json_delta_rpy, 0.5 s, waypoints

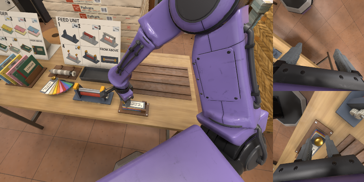R 411 -116 66, -1 0 -100, 98 18 -1, 40. L 371 416 253, 0 0 -100, 0 100 0, 94. Base. Head -27 56. Camera 113 -32 618, 50 -25 -83, -45 -89 0

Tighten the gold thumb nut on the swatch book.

{"right": {"position": {"x": 0.6, "y": -0.1, "z": -0.1}, "rotation": {"roll": 0.0, "pitch": 0.0, "yaw": 63.6}}, "left": {"position": {"x": -0.1, "y": 0.0, "z": -0.2}}, "base": {"forward": 0.1, "left": 0.0, "turn_left": 0.0}}
